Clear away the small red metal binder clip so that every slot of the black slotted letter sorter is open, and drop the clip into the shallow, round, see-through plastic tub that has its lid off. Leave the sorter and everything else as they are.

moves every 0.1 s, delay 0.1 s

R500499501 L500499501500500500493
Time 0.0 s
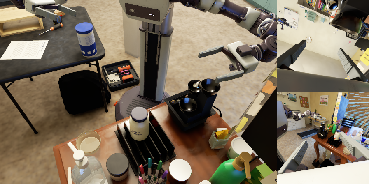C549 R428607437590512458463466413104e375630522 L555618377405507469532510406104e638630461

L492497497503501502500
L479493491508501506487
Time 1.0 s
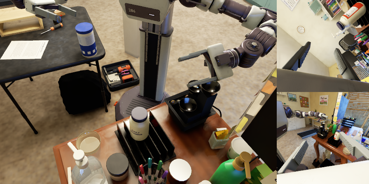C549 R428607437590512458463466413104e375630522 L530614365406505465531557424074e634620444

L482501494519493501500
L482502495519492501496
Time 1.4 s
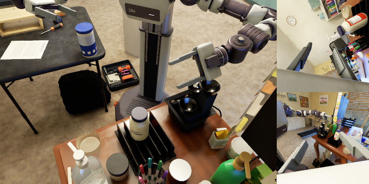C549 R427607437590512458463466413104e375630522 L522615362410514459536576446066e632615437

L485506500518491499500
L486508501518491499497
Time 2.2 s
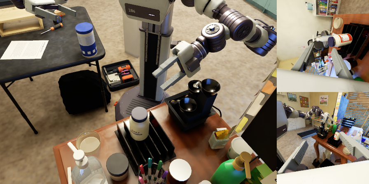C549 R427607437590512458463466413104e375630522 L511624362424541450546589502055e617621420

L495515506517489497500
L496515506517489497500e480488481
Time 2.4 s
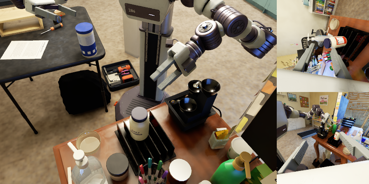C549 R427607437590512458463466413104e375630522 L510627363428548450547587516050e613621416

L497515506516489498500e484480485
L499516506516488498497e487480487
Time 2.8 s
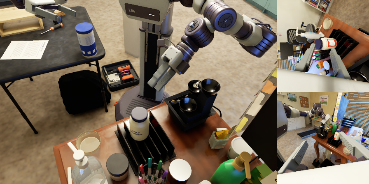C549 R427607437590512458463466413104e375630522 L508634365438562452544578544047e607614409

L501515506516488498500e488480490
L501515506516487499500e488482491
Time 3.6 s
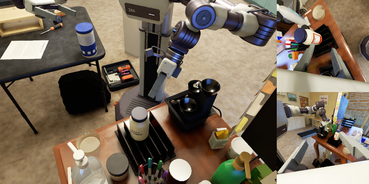C549 R427607437590512458463466413104e375630522 L509647369458582462519549585048e597597403

L503513502512484498500e483480495
L502513501511483498500e482481495
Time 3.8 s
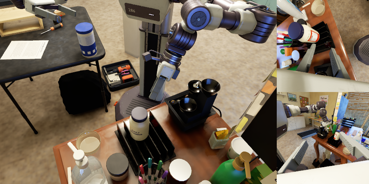C549 R427607437590512458463466413104e375630522 L509650369463586466510541591044e595594402

L502512501510483497500e479483494
L502512500510483496500e477482494
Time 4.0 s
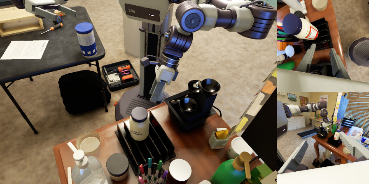C549 R427607437590512458463466413104e375631522 L510652369467589467501535594044e591589401

L502513499509483496500e475481495
L502514497508483495500e472479496
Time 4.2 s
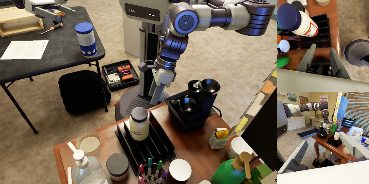C549 R427607437590512458463466413104e375630522 L510656369475592471488526596044e587586400

L502514496508483493500e467481495
L502514495508484492500e462484495
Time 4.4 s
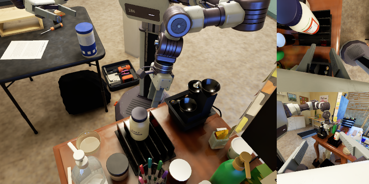C549 R427607437590512458463466413104e375630522 L510659368482595474477521595044e582581399

L501513495507485491500e459486496
L502513494506487490500e458488498
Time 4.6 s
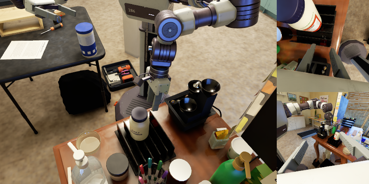C549 R427607437590512458463466413104e375630522 L510662367491597478467517593044e574578398

L501510495505490491500e461494498
L500509497504493492500e465497499
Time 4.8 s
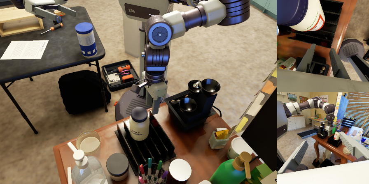C549 R427607437590512458463466413104e375630522 L510665365500598482460516590044e566575397

L501505499503496494500e474498500
L501502501
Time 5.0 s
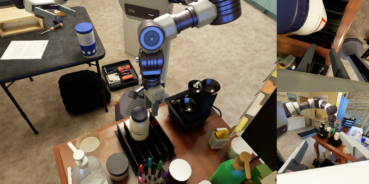C549 R427607437590512458463466413104e375630522 L510667365506599486457516589044e559574397

hold
hold
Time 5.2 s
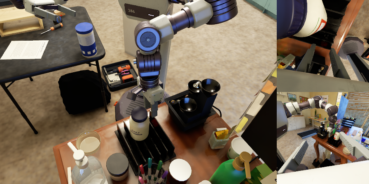C549 R427607437590512458463466413104e375630522 L510667365507599486456515589044e556574397

hold
hold
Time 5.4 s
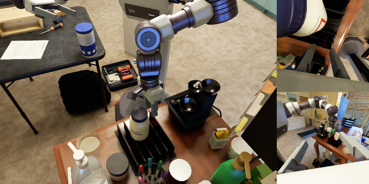C549 R427607437590512458463466413104e375630522 L510667365507599486456516589044e556574397

hold
L503499501
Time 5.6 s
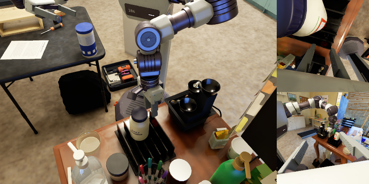C549 R427607437590512458463466413104e375630522 L510667365507599486456516589044e556574397

hold
hold
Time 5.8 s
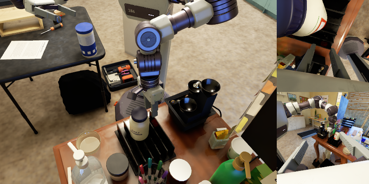C549 R427607437590512458463466413104e375630522 L510667365507599486456516589044e556574397

hold
hold
L500506499
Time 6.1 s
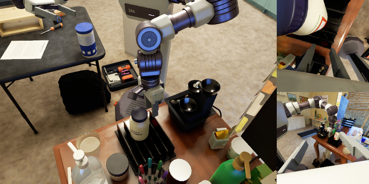C549 R427607437590512458463466413104e375630522 L510667365507599486456516589044e557574397

L500511497500499500500
L501513498
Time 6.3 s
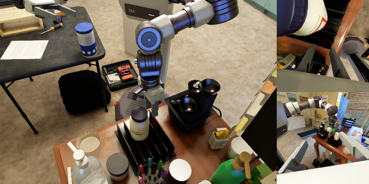C549 R427607437590512458463466413104e375630522 L510667364507599486456516589044e556574397

L501512499
L501512500
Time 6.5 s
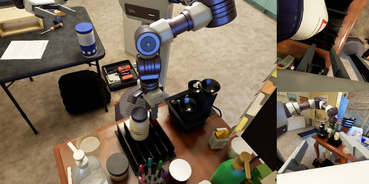C549 R427607437590512458463466413104e375630522 L510670364507599486456516588044e556576396

L501511501
L502512501
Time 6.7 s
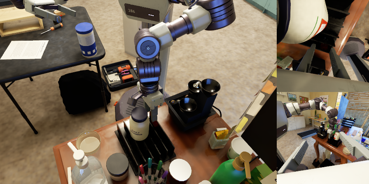C549 R427607437590512458463466413104e375630522 L510673363507599486456516588044e555578396

L502511501
L502509501500503500500
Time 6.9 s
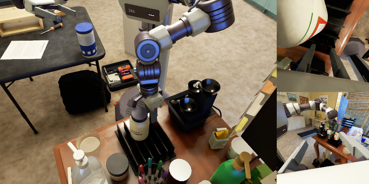C549 R427607437590512458463466413104e375630522 L510676364507599486456516588044e555579395

L501506501500506500500
L501505501500505500500
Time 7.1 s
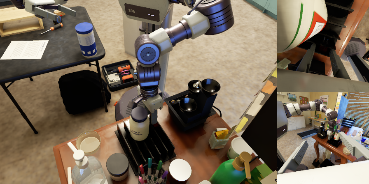C549 R427607437590512458463466413104e375630522 L510678364507599486457516589044e555581395

L501504501
L501504500500497500500
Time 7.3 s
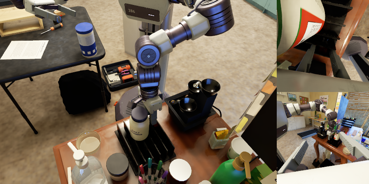C549 R427607437590512458463466413104e375630522 L510679364507599486461516591044e555581395

L501505500499494501500
L501507501
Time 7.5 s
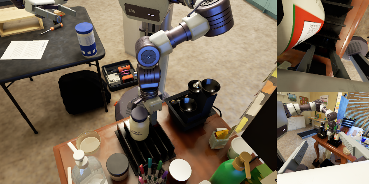C549 R427607437590512458463466413104e375630522 L510680364507599486460516590044e555582395

L502509501
L502511501e494505499
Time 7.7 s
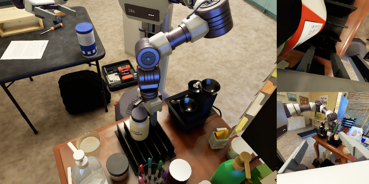C549 R427607437590512458463466413104e375630522 L510681364507599486456516588044e555583394

L501513501e494506499
L501512501
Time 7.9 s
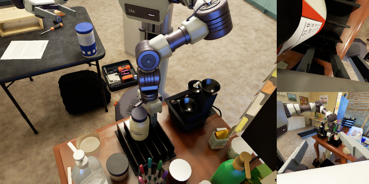C549 R427607437590512458463466413104e375630522 L510684364507599486456516588044e555584394

L501510501
L501507500
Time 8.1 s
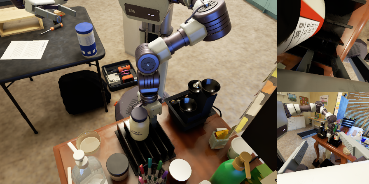C549 R427607437590512458463466413104e375631522 L510687364507599486456516588044e554586394

L501505500500500500476
R502499501 L502503501
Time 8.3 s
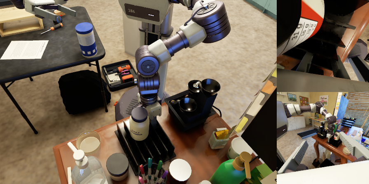C549 R427607437590512458463466413104e375630522 L510688364507599486456516588044e554587394

L501503501
hold
